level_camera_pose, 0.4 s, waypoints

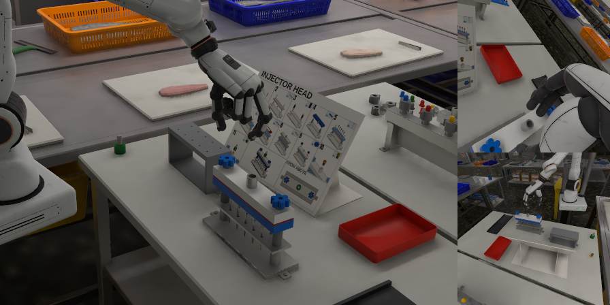R 47 668 1415, 1 100 -1, 91 -1 -40, 62, tips 21 25 176, 33 108 178, 9 108 178, -14 57 94, -31 55 85. Base. Camera 1811, 2 46 89, 100 -4 0
R512667604501600499591499460062t500500500i500500500m500500500r500500500l500500500 B500500500

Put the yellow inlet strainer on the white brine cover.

R501664628497600507600503507063
